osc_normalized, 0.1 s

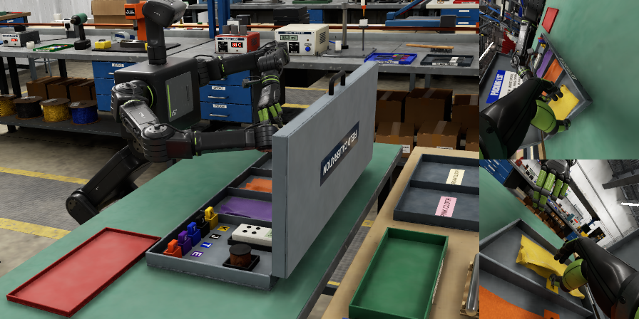R 569 -108 59, 14 46 -88, 0 88 47, 30, tips 15 24 124, 24 70 125, 6 69 125, -10 40 66, -22 39 60. L 447 24 112, 41 0 -91, 1 100 0, 50, tips 15 -14 124, 24 -79 125, 6 -79 125, -10 -40 66, -21 -39 60. Base. Camera 1189 -1685 679, -43 84 -34, 90 44 -5

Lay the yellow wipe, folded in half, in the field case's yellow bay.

[-0.011, 0.010, -0.030, -0.027, 0.008, 0.000, 0.40, -0.001, 0.014, 0.000, 0.000, 0.000, 0.000, 0.000, -0.008, -0.002, 0.000, 0.000, 0.000, 0.000, 0.000, 0.000, 0.000, 0.000, 0.000, 0.000, 0.000, 0.000, -0.03, 0.000, 0.000, 0.000, 0.000, 0.000, 0.000, 0.000, 0.000, 0.000, 0.000, 0.000, 0.000, 0.000, 0.000, 0.000, 0.000, 0.000, 0.000]
